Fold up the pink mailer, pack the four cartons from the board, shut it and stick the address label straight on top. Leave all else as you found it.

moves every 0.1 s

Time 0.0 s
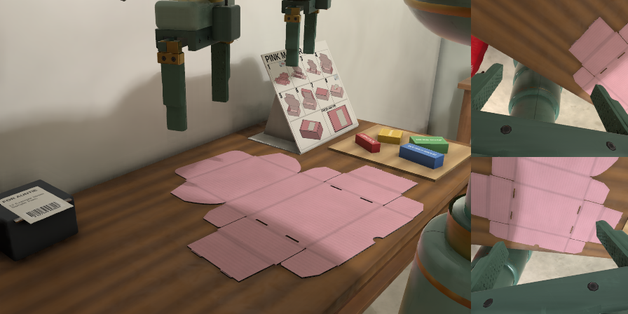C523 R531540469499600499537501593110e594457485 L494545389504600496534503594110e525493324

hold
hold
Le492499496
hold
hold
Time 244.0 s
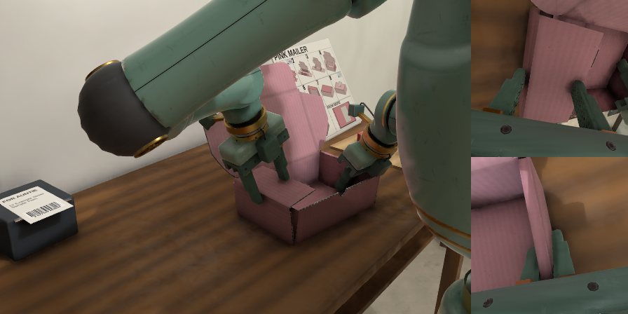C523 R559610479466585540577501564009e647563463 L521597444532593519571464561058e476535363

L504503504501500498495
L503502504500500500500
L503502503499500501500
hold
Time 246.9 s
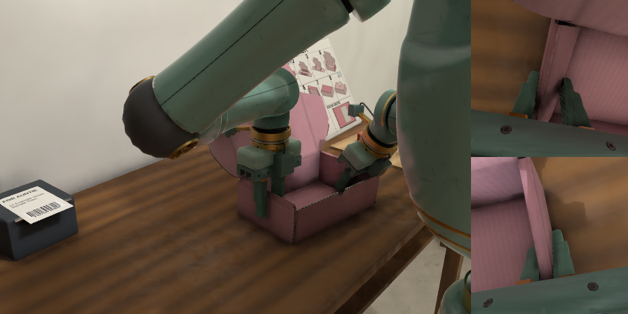C523 R559610479467586540577501563009e647564463 L519609443502600493576503565025e482543382

L498506498
L498505498500500499490
L497505498
L498504498500500500491
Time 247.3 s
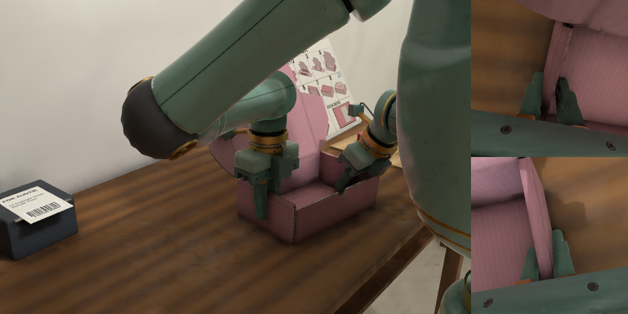C523 R559610479467586540577501563009e647564463 L518611443502600493576503565015e481543380

L498504498
L498503498500500499494
L498504498
L498503498500500500500
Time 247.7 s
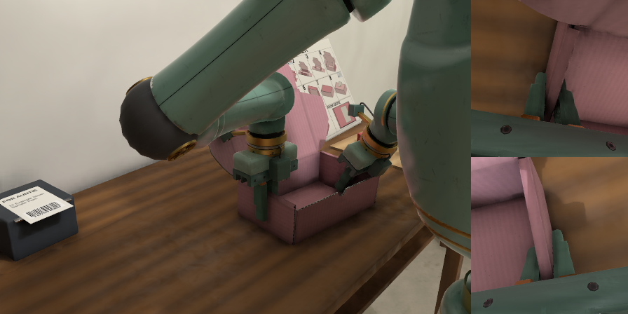C523 R559610479467586540577501563009e647564463 L518611442503600494576502565011e481543380

hold
L498503498500501500497
hold
L499503499
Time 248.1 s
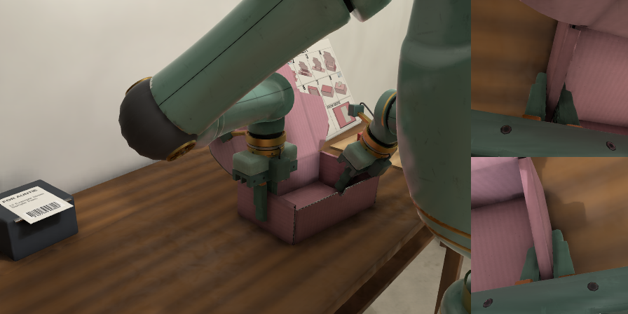C523 R559610479467586540577501563009e647564463 L518611442503600494576502565009e481543379

hold
hold
hold
L499502499500500500500
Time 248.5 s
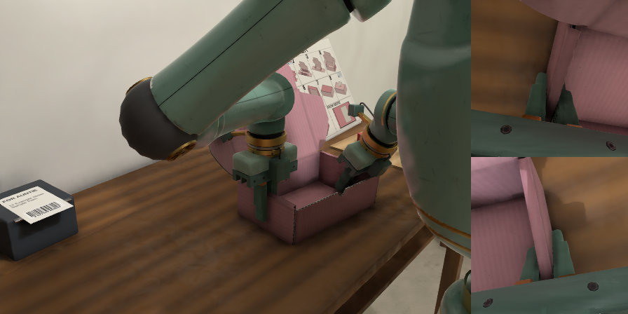C523 R559610479467586540577501563009e647564463 L518611442502600494576502565009e481543379

hold
hold
hold
L498502500504500503500
